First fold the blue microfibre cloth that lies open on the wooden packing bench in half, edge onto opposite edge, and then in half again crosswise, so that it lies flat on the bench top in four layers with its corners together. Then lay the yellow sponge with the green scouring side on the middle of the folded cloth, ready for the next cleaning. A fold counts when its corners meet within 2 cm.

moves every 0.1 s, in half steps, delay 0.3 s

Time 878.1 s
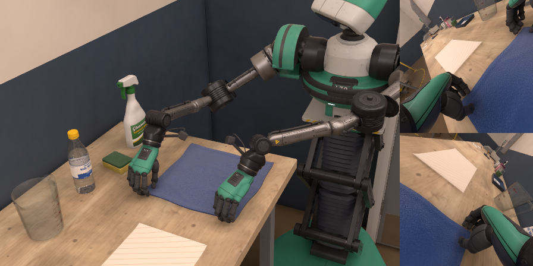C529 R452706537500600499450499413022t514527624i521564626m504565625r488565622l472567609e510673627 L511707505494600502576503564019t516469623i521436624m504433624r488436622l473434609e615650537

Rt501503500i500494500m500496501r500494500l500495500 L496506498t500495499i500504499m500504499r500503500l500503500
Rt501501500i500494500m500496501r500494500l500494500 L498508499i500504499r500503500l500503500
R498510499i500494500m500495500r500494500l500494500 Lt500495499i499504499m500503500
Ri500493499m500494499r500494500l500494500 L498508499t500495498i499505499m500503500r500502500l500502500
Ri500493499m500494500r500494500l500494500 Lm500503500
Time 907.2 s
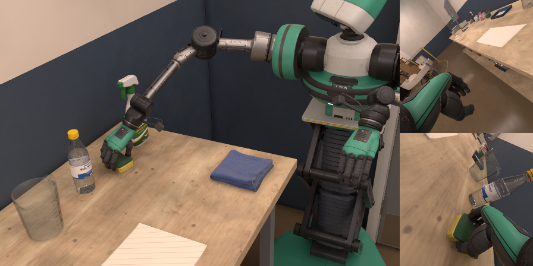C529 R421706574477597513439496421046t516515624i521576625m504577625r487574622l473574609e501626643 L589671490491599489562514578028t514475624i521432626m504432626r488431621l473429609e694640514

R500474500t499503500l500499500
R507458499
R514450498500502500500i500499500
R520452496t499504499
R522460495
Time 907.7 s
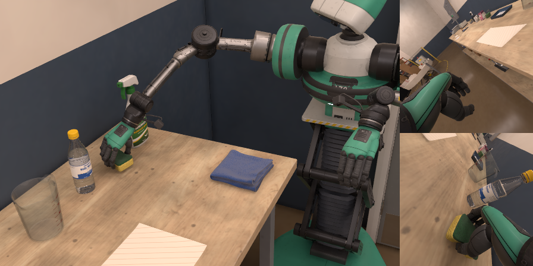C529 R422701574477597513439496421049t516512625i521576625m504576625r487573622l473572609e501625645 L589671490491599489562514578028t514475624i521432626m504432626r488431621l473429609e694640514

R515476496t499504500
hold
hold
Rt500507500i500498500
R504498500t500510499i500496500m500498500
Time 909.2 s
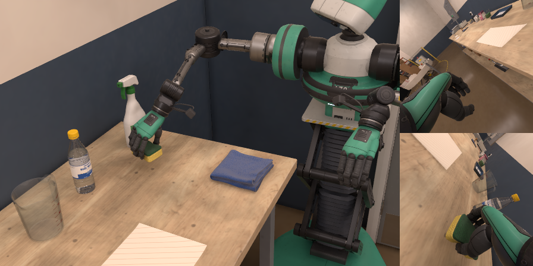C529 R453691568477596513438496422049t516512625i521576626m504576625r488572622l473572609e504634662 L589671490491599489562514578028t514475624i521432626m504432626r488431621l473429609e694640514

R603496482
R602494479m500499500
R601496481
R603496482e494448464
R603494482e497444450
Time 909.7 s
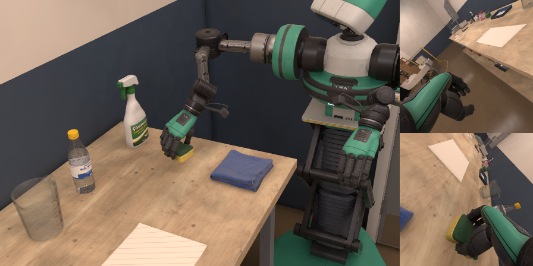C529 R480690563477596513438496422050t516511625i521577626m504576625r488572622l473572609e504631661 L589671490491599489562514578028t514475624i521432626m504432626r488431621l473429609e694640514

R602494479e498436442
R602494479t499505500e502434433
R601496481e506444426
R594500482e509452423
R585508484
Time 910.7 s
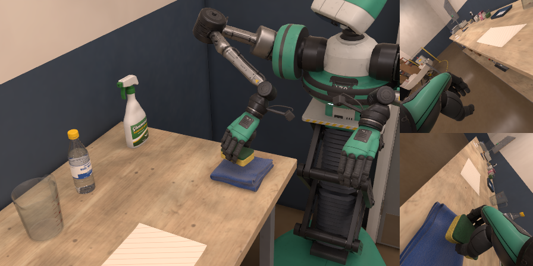C529 R526693554478596514438497422051t516510625i521577626m504576626r488572622l473572609e506607628 L589671490491599489562514578028t514475624i521432626m504432626r488431621l473429609e694640514

R499524502
R500512500
hold
hold
hold
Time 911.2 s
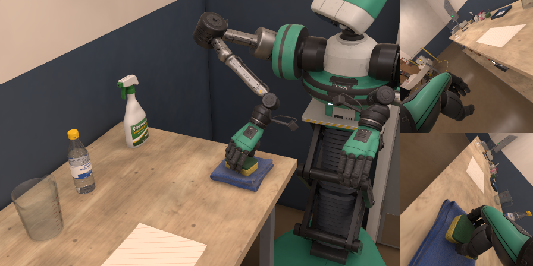C529 R526701554478597514438497422051t516510625i521577626m504576626r488572622l473572609e506610623 L589671490491599489562514578028t514475624i521432626m504432626r488431621l473429609e694640514

hold
Rt499505500
Rt499501500i500503500m500503500r500504500l500506501
Rt499494500i500511500m500512500r500514501l500513500
Rt499490500i500516500m500517500r500517500l500521498
Rt500491499i500514499m500514499r500517499l500515497
Ri500507499
R500496500t500496500i500504500m500504500r500507499l500505498
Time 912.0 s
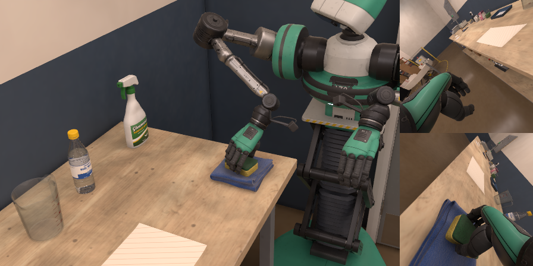C529 R526700554478597514438497421062t515507625i521584626m504584626r488582623l473582610e506610623 L589671490491599489562514578028t514475624i521432626m504432626r488431621l473429609e694640514

R500486500t500496500i500503500m500503500r500504500
R502472501l499507497
R501456503
R498442504
R486428507
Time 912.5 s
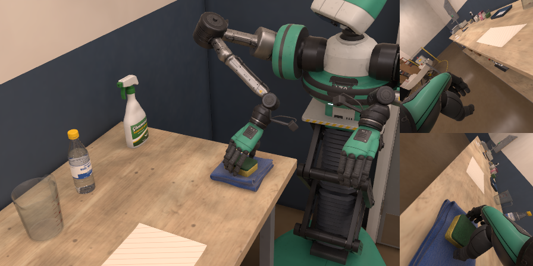C529 R526699553478597514438497421085t515497624i521597626m504596625r488597622l472596606e506609625 L589671490491599489562514578028t514475624i521432626m504432626r488431621l473429609e694640514

R469420514
R444428529
R426444541
R415456546
R413460546
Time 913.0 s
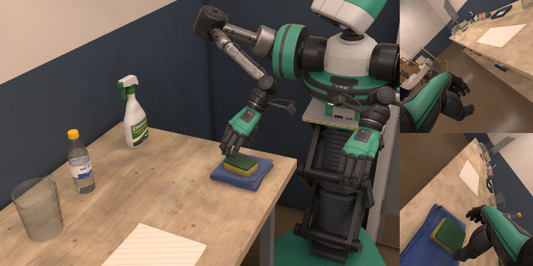C529 R522682556478597513438497421086t515496624i521597625m504597625r488598622l472597606e506608641 L589671490491599489562514578028t514475624i521432626m504432626r488431621l473429609e694640514

R427468539
R445476528
R471488515
R489496506
hold
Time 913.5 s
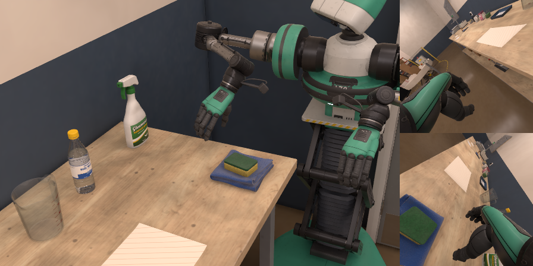C529 R503671567479597513438497421086t515496624i521597625m504597625r488598622l472597606e505632663 L589671490491599489562514578028t514475624i521432626m504432626r488431621l473429609e694640514

R500498500
hold
hold
hold
hold
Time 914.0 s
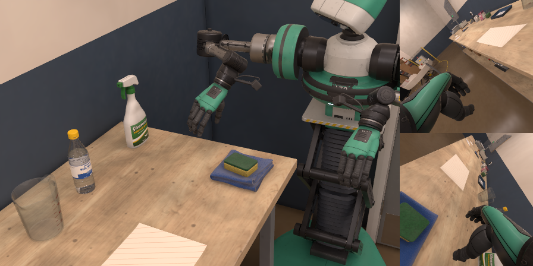C529 R500670568478597514438497421086t515496624i521597625m504597625r488598622l472597606e505634663 L589671490491599489562514578028t514475624i521432626m504432626r488431621l473429609e694640514

hold
hold
hold
hold
hold
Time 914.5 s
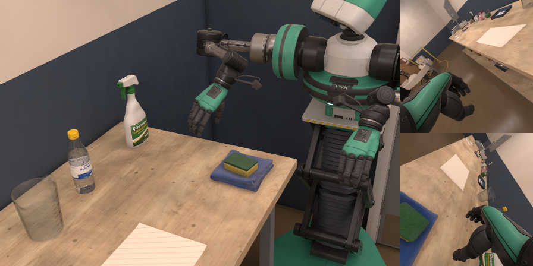C529 R500670568478597514438497421086t515496624i521597625m504597625r488598622l472597606e505634663 L589671490491599489562514578028t514475624i521432626m504432626r488431621l473429609e694640514

hold
hold
hold
hold
hold
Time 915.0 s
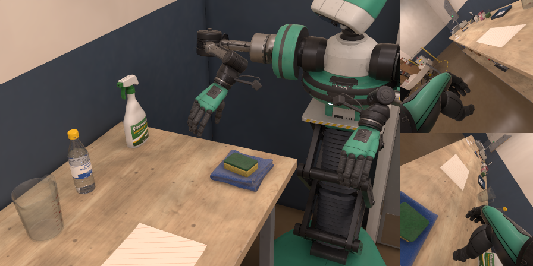C529 R500670568478597514438497421086t515496624i521597625m504597625r488598622l472597606e505634663 L589671490491599489562514578028t514475624i521432626m504432626r488431621l473429609e694640514

done
